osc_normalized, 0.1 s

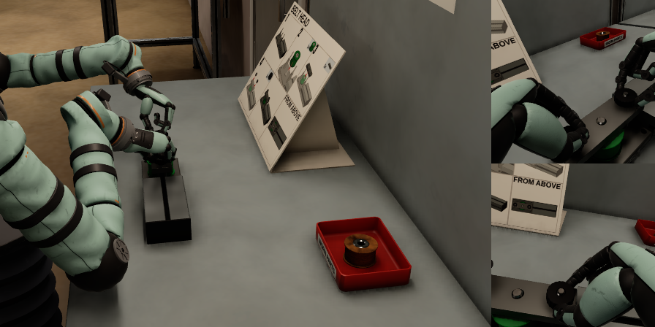R 428 -6 80, 38 44 -81, 76 -65 0, 12, tips 10 22 104, 13 56 105, 6 37 54. L 465 81 86, -39 -45 -80, -75 66 0, 0, tips 15 -35 100, 15 -44 103, 5 -36 54. Base. Camera -77 -1032 664, 50 73 -47, 82 -57 0

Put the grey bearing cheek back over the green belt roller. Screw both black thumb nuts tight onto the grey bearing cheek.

[0.002, 0.000, -0.001, 0.000, 0.000, 0.000, 1.00, 0.000, 0.000, 0.000, 0.000, 0.000, 0.000, 0.000, 0.000, 0.000, 0.002, 0.000, -0.001, 0.000, 0.000, 0.000, 1.00, 0.000, 0.000, 0.000, 0.000, 0.000, 0.000, 0.000, 0.000, 0.000, 0.000, 0.000, 0.000]
